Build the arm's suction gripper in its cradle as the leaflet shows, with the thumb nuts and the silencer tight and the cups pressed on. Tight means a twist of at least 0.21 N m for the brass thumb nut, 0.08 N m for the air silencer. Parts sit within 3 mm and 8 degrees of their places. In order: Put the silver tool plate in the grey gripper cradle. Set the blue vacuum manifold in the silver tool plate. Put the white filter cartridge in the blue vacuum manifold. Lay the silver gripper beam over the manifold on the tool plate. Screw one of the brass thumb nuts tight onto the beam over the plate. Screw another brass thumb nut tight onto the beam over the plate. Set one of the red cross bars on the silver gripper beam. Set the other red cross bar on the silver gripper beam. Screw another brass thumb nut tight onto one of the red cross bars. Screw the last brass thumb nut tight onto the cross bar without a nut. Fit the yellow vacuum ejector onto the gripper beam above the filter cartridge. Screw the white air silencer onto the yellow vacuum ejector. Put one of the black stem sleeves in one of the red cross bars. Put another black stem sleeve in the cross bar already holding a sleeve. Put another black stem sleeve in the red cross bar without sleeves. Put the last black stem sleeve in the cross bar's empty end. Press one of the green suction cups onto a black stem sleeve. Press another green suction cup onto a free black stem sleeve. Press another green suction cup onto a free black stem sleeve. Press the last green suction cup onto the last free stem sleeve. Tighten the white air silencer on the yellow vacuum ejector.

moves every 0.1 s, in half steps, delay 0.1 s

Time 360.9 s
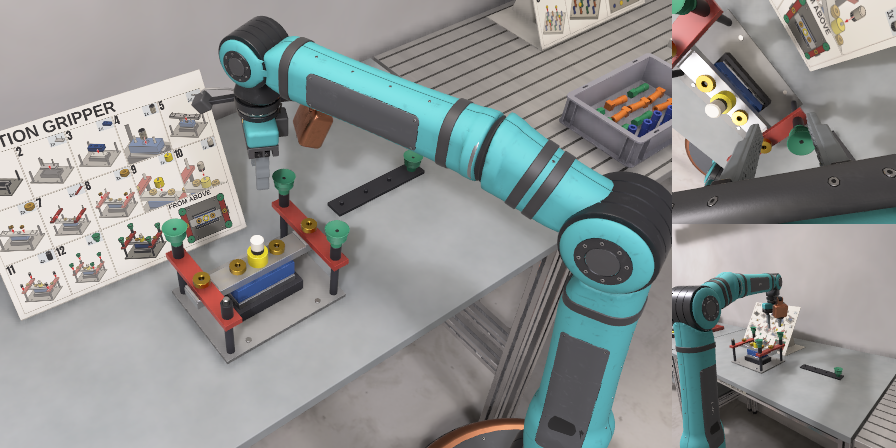C546 R483711486500600499480501598050

R607508583
R606524581
R602538580
R601548577
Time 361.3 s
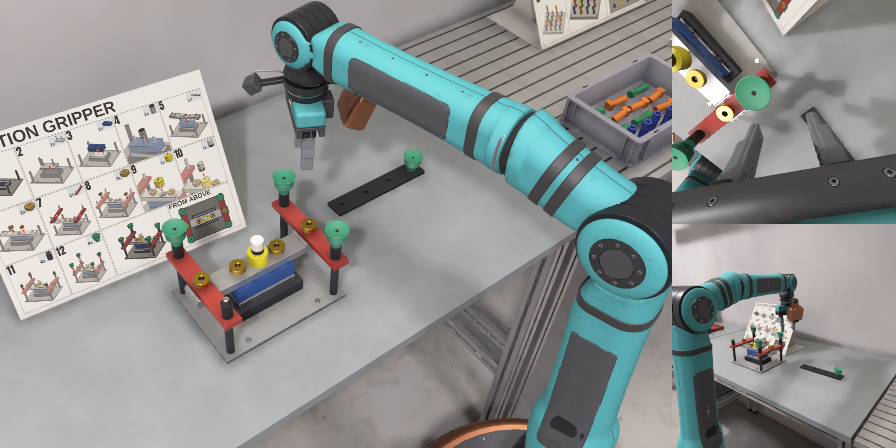C546 R502714502499600499481501598050

R599552577500502498500
R599552577
R599552578
R599554578
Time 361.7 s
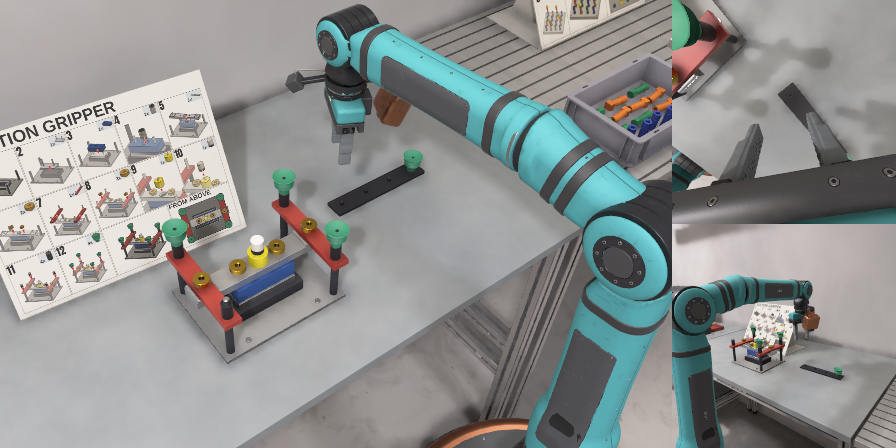C546 R519722515499600499481501598050

R599554578502500498503
R600554576
R600552576502502498500
R599552576
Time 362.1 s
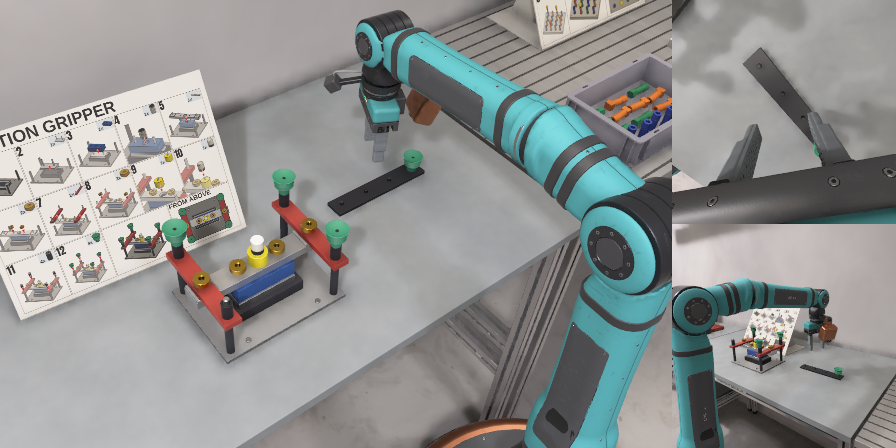C546 R535731527499600499481501598053

R598550575
R582544564
R562532548
R538518527
